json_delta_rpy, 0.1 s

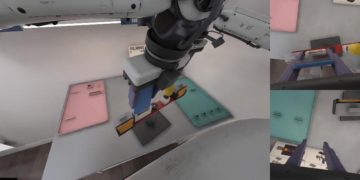R 441 -427 1082, 17 -1 -99, 4 100 0, 51. L 307 -138 1127, 24 3 -97, 13 -99 0, 71. Base. Head -25 45. Camera 144 -34 1362, 64 -30 -71, -42 -91 0

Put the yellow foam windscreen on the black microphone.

{"left": {"position": {"x": -0.2, "y": -0.5, "z": -1.2}, "grip": 0.48}}
